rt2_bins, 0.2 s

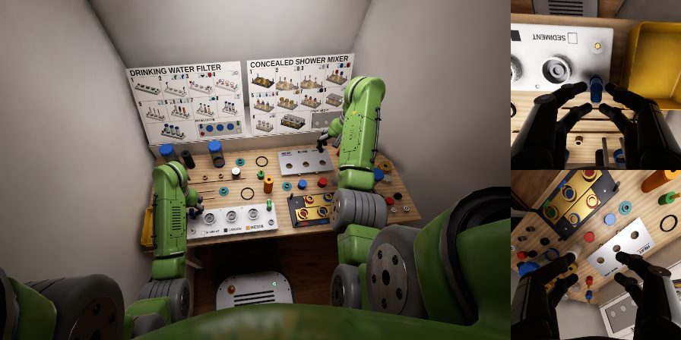R 512 -339 220, 0 0 -100, 63 78 0, 58, tips 18 -37 147, 18 37 147, -18 37 147, -18 -37 147. L 410 202 67, 0 2 -100, -1 100 2, 25, tips 18 21 147, 18 -21 147, -18 -13 147, -18 13 147. Base. Camera 100 -9 839, 51 -6 -86, -12 -99 0

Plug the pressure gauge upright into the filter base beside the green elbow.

0 128 128 128 128 128 128 137 128 128 128 128 128 128 128 128 128 128 128 128 128 128 128 128 128 128 163 128 132 128 128 123 128 128 121 128 128 135 128 128 128 128
